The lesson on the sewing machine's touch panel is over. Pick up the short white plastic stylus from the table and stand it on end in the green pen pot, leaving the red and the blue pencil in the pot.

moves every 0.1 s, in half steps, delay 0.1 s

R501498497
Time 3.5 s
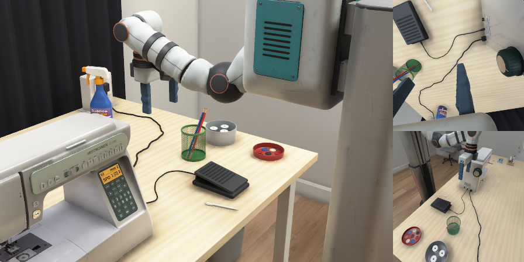C523 R470610535500600500441500419096e516576492

R501504497
R501518497e500518500
R501534497e500536500
R499544498e500544500
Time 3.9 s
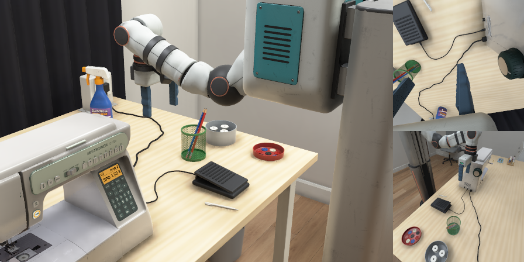C523 R470614535500600500441500419096e517578492

R499546498e500544500
R501540497e499542498
R500528496e497536499
hold
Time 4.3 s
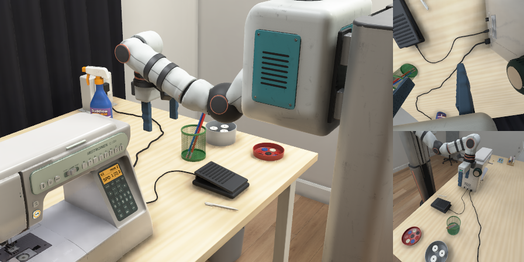C523 R470622535500600500441500419096e517588492

hold
hold
hold
hold
R517516504500498496479
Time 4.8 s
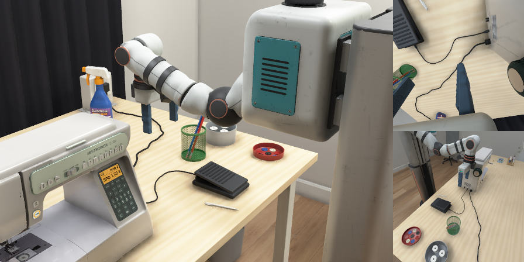C523 R470624535500600500441500419096e516590491

R536536510501496491460
R552554508499494487460
R566566504498492484460
R575572494495488483460
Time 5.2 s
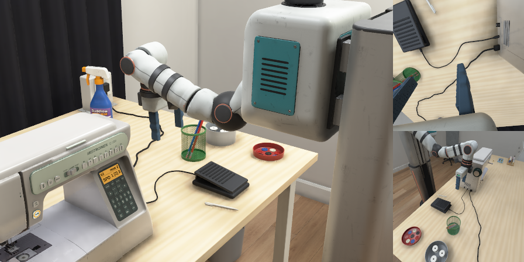C523 R477631537506600500444503418079e520593492

R577572483493486481470
R579570471488486481500
R576566464486484480500
R570558460486484482500
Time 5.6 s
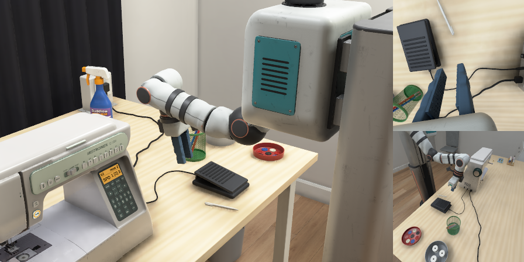C523 R494648534520598495453505412026e530601490

R562548461487488484500
R547532467489490487500
R531520475493494492500
R516510485
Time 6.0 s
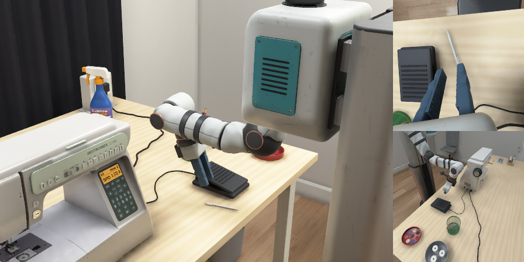C523 R508659527533594488463501407026e537605486

R504502494499498498500
hold
hold
hold
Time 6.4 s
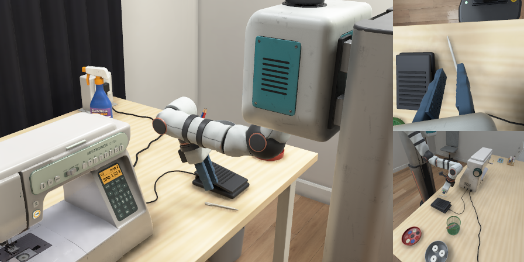C523 R510660525535593487464500407026e538606485

hold
R499498496
hold
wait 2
R501506502497500493500
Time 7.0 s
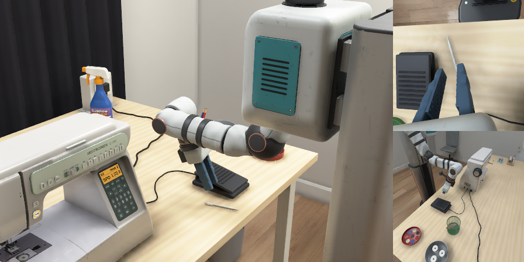C523 R510660525535593487464500407026e538606485

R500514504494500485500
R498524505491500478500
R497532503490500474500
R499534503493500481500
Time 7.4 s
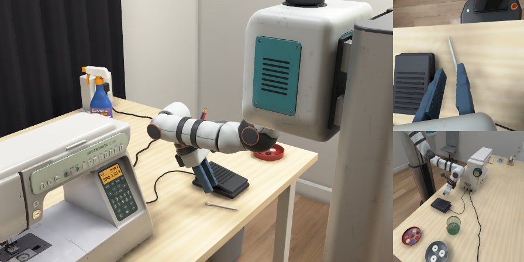C523 R510663526545588483464500407026e533603490

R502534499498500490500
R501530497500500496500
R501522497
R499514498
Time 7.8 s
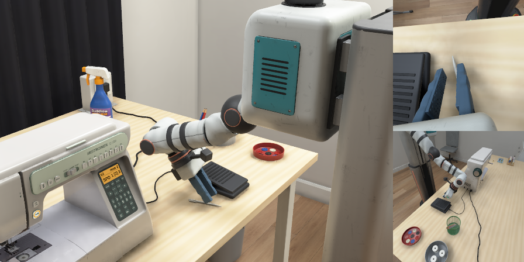C523 R510670526554582479464500407026e524595497

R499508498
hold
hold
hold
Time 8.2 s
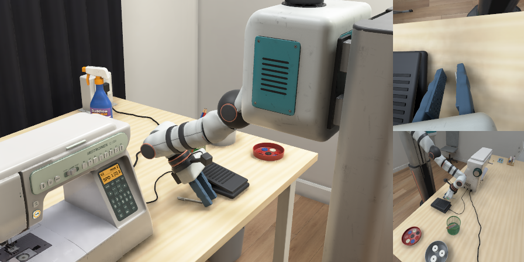C523 R510673526554582480464500407026e523594499

R488482502501500502500
R475460508502500506500
R458442514503500507500
R447432518503500507500
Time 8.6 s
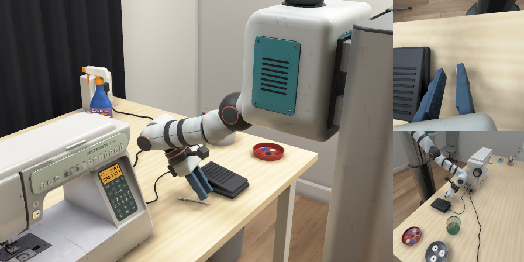C523 R506667528551584481464500407026e524595497

R442432521503502507500
R445440519503502507500
R458454514502500506500
R472468506501500504500
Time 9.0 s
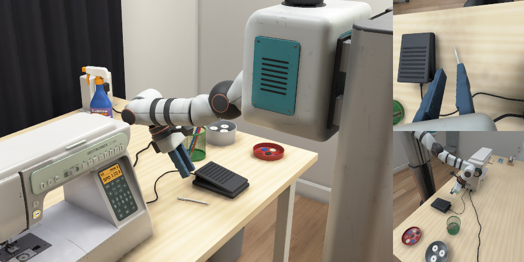C523 R494653533546587482463500407026e518589500

R487484501
R497494499
hold
hold
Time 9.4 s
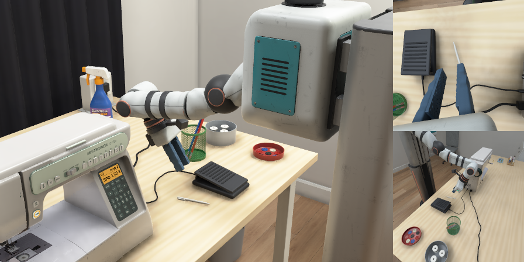C523 R491650533545588483463500407026e516586501

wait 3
R501500497
hold
hold
R500500496
R500508496e502514499
R501524497e502528499
R501538497e500536500
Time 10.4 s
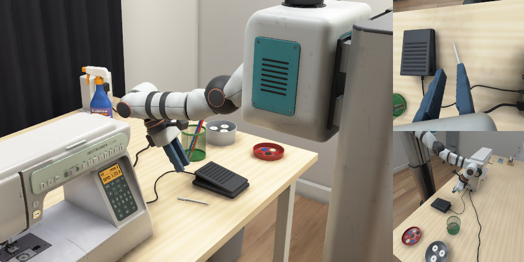C523 R491651533545588482463500407026e516587501

R499548498e497534503
R499546498e497536503
R499540498e499538503
R499536498e500540500
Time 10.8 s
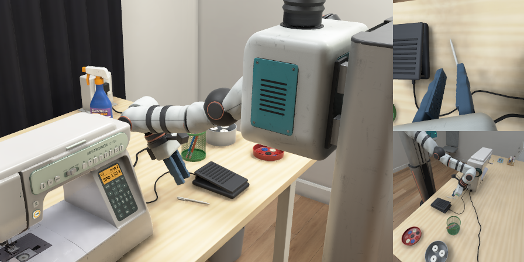C523 R491661533545587482463500407026e516595501

R499534498e502542499
R501526497e503546497
R501512497e503530497
hold
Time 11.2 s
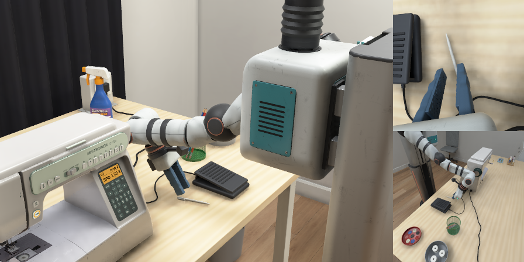C523 R491669533545588483463500407026e516604501

hold
hold
hold
R500512500500498500500
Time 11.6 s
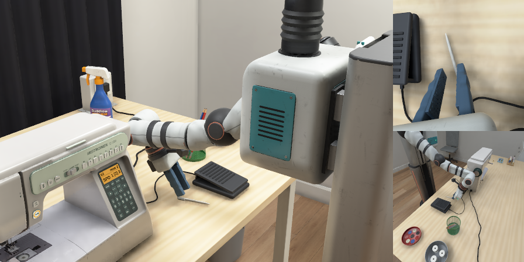C523 R491669533545587482463500407026e516605501

R500522500500496500500
R501518497
R499510498
hold
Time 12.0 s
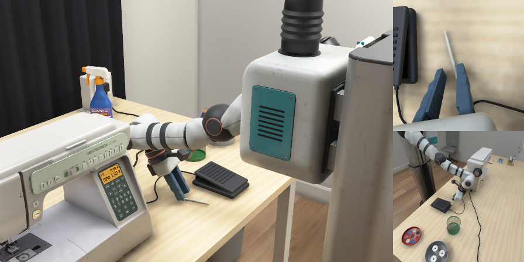C523 R491672534546587483465500406026e515603502

hold
hold
R501500497500500500474
hold
hold
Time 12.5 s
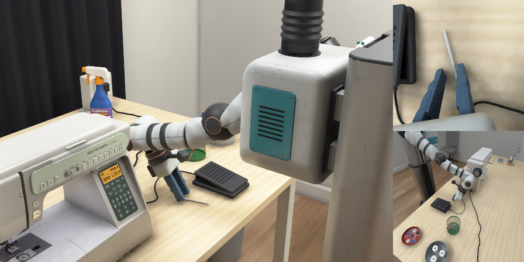C523 R491673534546587483465500406026e515603502

hold
hold
hold
R499498498
R493490503501500504500
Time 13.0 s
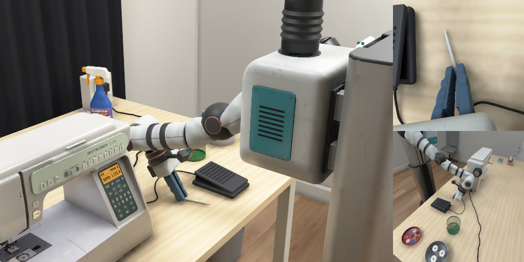C523 R491673534546587483465500406007e515603502

R487482510503500507500
R482474515507498512500
R481468518510498520500
R481460522511498528500
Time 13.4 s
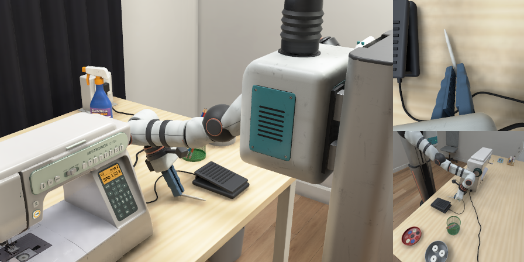C523 R488670536541590486466500406007e516605501

R483454528512496532500
R488448530513496534500
R492446533513498534500
R496444538515496533500
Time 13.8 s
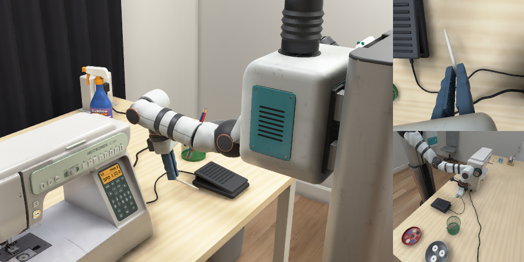C523 R484660542518598495468501405007e522612498

R497442542515496533500
R500442545513498534500
R504444548513496534500
R505444556515496533500
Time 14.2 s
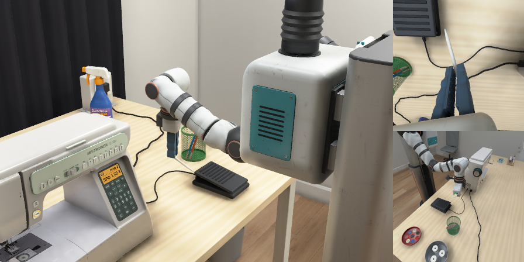C523 R484647552492600506469503405007e529616501

R508446559515498533500
R509448563513498534500
R510452569513496534500
R510458575515496533500
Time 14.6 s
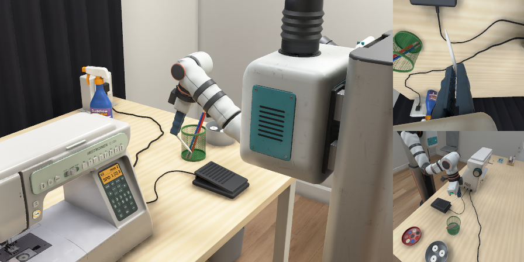C523 R485635566468593515471505404007e541617512

R510462582516496535500
R511468590514498535500
R513476594514498535500
R510484593514498531500
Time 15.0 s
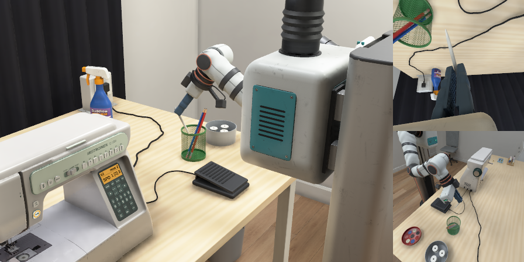C523 R487628581447582521473508404007e558612525

R509490584513500527500
R508494564510502520500
R506498543507502512500
R504500520
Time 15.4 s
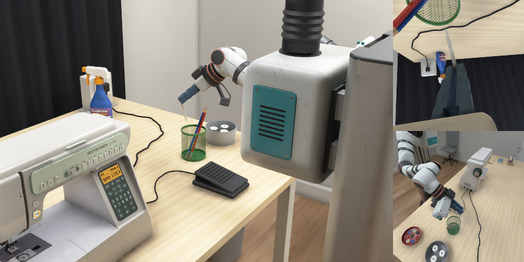C523 R488625602429566526473509404007e563605532

hold
hold
hold
hold
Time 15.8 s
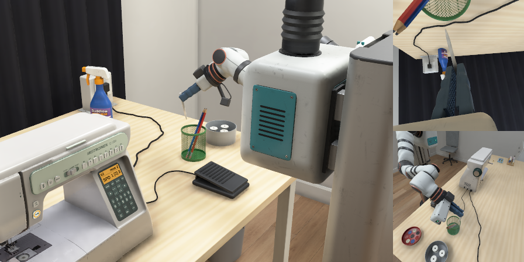C523 R489625605428564527473510404007e563604532

R505514502
R508530503497502499500
R509548496
R509562490
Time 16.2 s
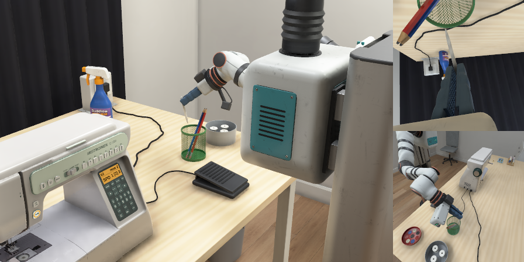C523 R490630606429564527472509404007e563605532

R509568486
R509568484
R507562484
R506554489
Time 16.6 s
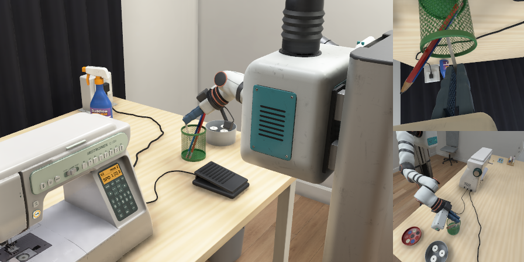C523 R492645603429565527472509404007e564609528

R505540492
R505528492
R503518492
R500510496
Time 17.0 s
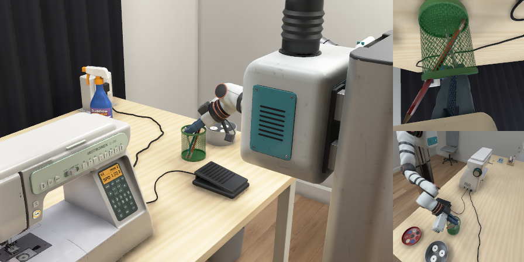C523 R493654602429565527472509404007e564611526

hold
hold
R501498497
hold
R501498497500500500515
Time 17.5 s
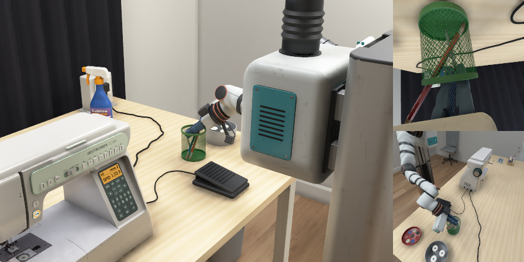C523 R493655602429565527472509404007e564612526

R499498498500500500506
hold
hold
hold
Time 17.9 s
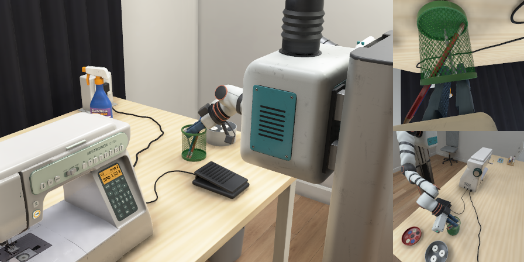C523 R493655602429565527472509404016e564611526

hold
hold
R499490498
R498478501
R495456504
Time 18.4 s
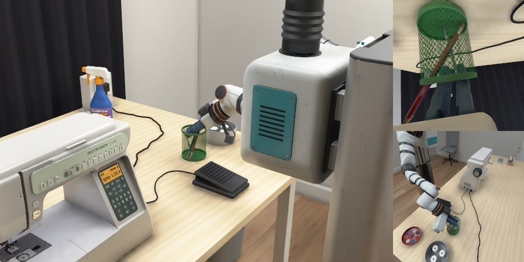C523 R493654602429565527472509404014e564611526

R495436508
R492420512
R489414511
R493414505
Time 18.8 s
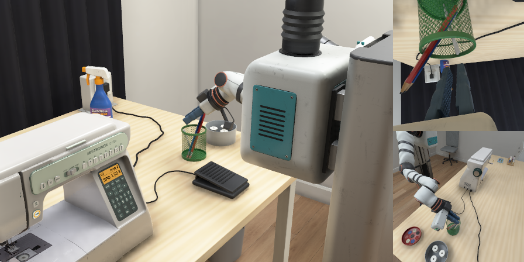C523 R492641604429565527472509405014e564608529

R498422501500500500540
R501440497500500500540
R501458497500498500540
R499478498500498500540
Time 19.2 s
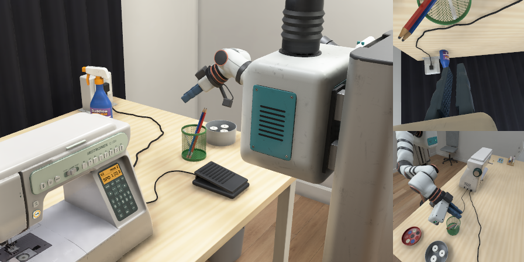C523 R491626605429565528471509405014e565604532

R499494498500500500540
R499498496501500502540
R499498496503500501540
R501498497502500499525
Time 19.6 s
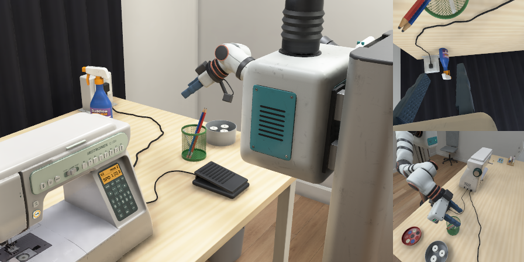C523 R491622605429565527472509404060e565603533

hold
hold
hold
hold
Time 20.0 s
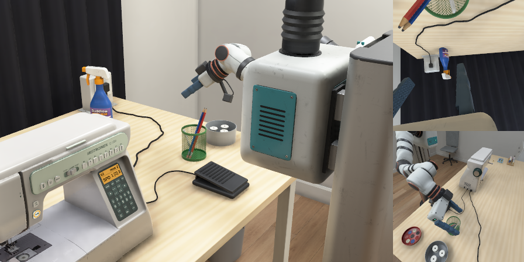C523 R491622605429565528472510405096e565603533

hold
hold
hold
hold
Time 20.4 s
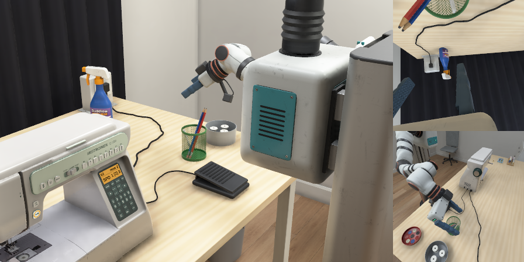C523 R491622605429565528472510405096e565603533

hold
hold
hold
hold
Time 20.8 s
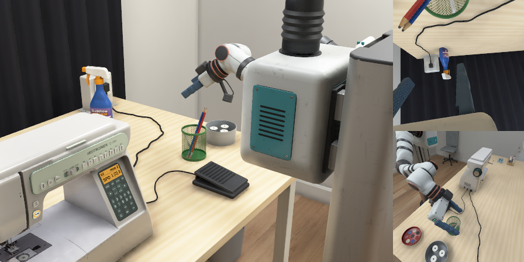C523 R491622605429565528472510405096e565603533

done
